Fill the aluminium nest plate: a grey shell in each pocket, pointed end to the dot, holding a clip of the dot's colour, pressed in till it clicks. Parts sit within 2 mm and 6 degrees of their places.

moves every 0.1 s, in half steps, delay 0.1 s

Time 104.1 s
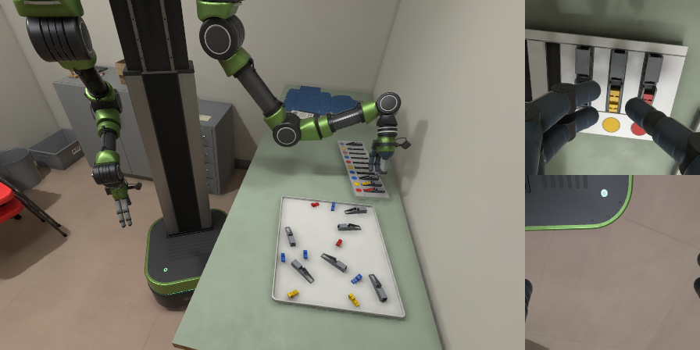C538 R370705446507599487533485407126t500425646i512574647m488574647e347615513 L610642442505600506496506400020t500519645i512482647m488482647e529618471

L440474354501494497500
L440482354501494497500
L440488354501494497500
L440492354500496496500
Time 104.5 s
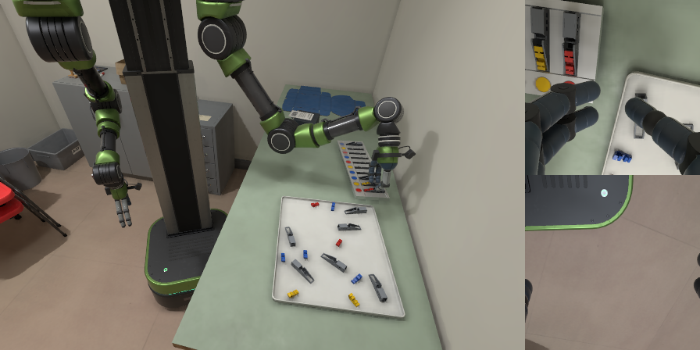C538 R370705446507599487533485407126t500425646i512574647m488574647e347615513 L601637418506599508500508400020t500519645i512482647m488482647e526619461

L438498355500496496500
L438504355500496496500
L438510355500494496500
L438516355500494496500
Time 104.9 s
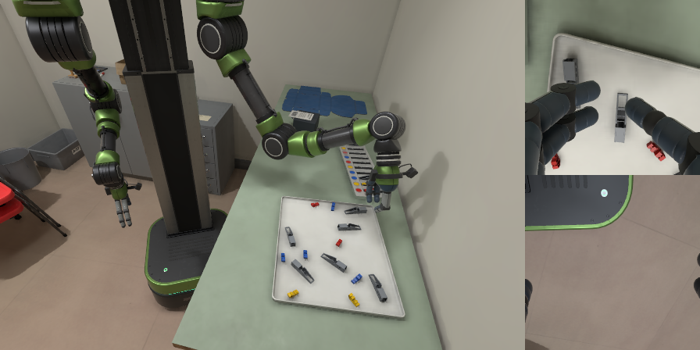C538 R370705446507599487533485407126t500425646i512574647m488574647e347615513 L591637393508599509503509400020t500519645i512482647m488482647e522617449

L441522356500492496500
L442530357500490496500
L444540367500490496500
L451550384500492496500
